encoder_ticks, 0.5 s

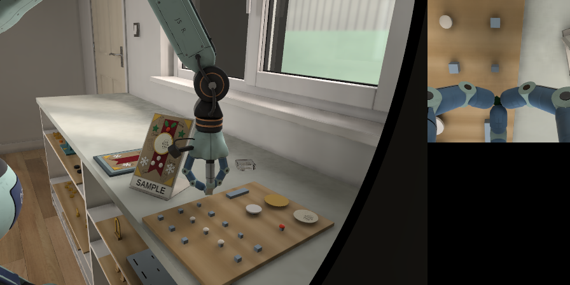R joints 24 38 105 7 30 -93, 425 -202 42, 0 0 -100, 44 90 0, 8, tips 0 -14 132, 10 5 133, -10 5 133. Torso joints 258. Base. Camera 60 -740 373, 55 78 -31, 83 -56 4
2317,2478,3239,2125,2385,986,8,0,-14,132,10,5,133,-10,5,133,258,0,0,2048

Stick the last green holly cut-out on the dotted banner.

2219,2562,3009,2086,2524,902,5,0,-13,132,8,5,132,-9,5,132,258,0,0,2048
